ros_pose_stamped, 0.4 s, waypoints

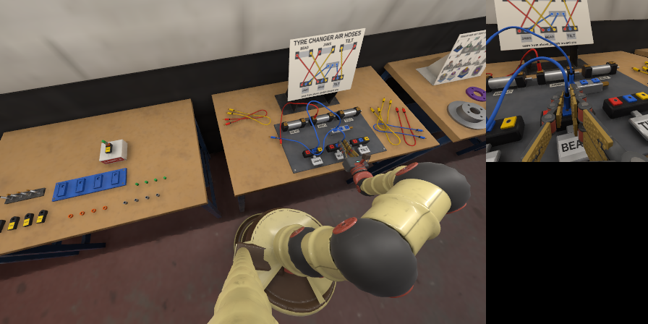R 598 -261 85, 95 21 -24, 22 -98 0, 12. Base. Camera 35 199 864, 41 8 -91, 18 -98 0
pose: {position: {x: 0.5983, y: -0.2608, z: 0.0848}, orientation: {x: -0.783, y: -0.086, z: -0.613, w: 0.066}}
gripper: {position: 0.0116}
base: {forward: 0.0000, left: 0.0000, turn_left: 0.000}

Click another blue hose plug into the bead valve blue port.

pose: {position: {x: 0.5981, y: -0.2609, z: 0.0809}, orientation: {x: -0.784, y: -0.086, z: -0.612, w: 0.066}}
gripper: {position: 0.0000}
base: {forward: 0.0000, left: -0.0001, turn_left: 0.000}
